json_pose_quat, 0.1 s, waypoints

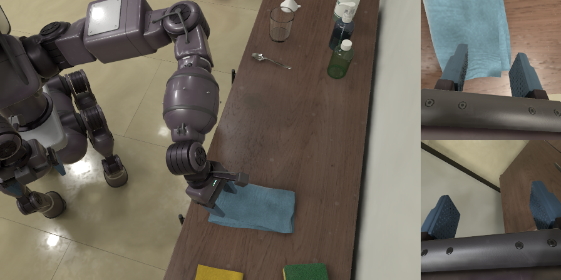R 587 75 956, 0 0 -100, 0 100 0, 94. L 815 438 870, 39 28 -88, 56 -83 -2, 56. Camera 1108 295 1691, -48 20 -85, 47 88 -5
{"right": {"position": [0.587, 0.075, 0.956], "rotation": [0.000, 0.001, 1.000, 0.001], "gripper": 0.094}, "left": {"position": [0.815, 0.438, 0.870], "rotation": [0.082, -0.928, -0.278, -0.235], "gripper": 0.056}}

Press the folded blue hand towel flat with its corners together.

{"left": {"position": [0.815, 0.438, 0.869], "rotation": [0.083, -0.926, -0.282, -0.235], "gripper": 0.039}}
